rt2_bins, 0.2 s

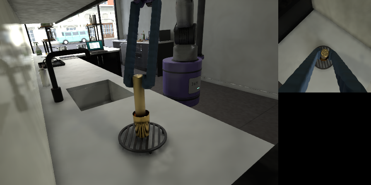R 449 -665 224, 19 -30 -93, -85 -53 0, 34. Camera 887 -930 383, -80 48 -36, 54 84 -7

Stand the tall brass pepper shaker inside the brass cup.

0 128 127 112 128 128 128 223
